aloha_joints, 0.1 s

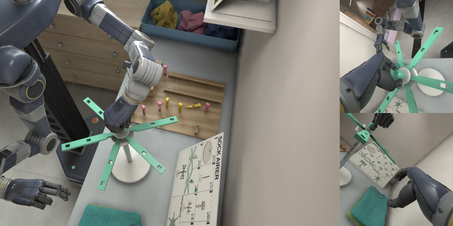R joints 105 19 -10 109 85 -108 -64, 255 -476 1048, 59 -2 -81, 79 21 57, 70, tips 15 4 125, 24 89 126, 6 89 125, -10 40 66, -21 39 60. L joints -25 81 -42 51 83 -98 -68, 388 -227 1131, 10 -12 -99, 75 67 -1, 14, tips 15 -27 124, 15 -67 125, 6 -45 63, -10 -43 56, -22 -42 51. Torso joints 625. Base. Camera 623 -575 1893, -10 50 -86, 97 25 3
[-0.438, 1.409, -0.731, 0.897, 1.453, -1.712, -1.195, 0.15, 0.015, -0.027, 0.124, 0.015, -0.067, 0.125, 0.006, -0.045, 0.063, -0.010, -0.043, 0.056, -0.022, -0.042, 0.051, 1.838, 0.323, -0.178, 1.906, 1.489, -1.888, -1.118, 0.73, 0.015, 0.004, 0.125, 0.024, 0.089, 0.126, 0.006, 0.089, 0.125, -0.010, 0.040, 0.066, -0.021, 0.039, 0.060, 0.625, 0.000, 0.000, 0.000]

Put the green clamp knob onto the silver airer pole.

[-0.436, 1.408, -0.734, 0.902, 1.450, -1.715, -1.202, 0.00, 0.016, -0.044, 0.119, 0.018, -0.050, 0.120, 0.006, -0.045, 0.063, -0.010, -0.043, 0.056, -0.021, -0.041, 0.052, 1.838, 0.324, -0.178, 1.906, 1.489, -1.888, -1.118, 0.74, 0.015, 0.004, 0.125, 0.024, 0.089, 0.126, 0.006, 0.089, 0.125, -0.010, 0.041, 0.066, -0.021, 0.039, 0.060, 0.625, 0.000, 0.000, 0.000]
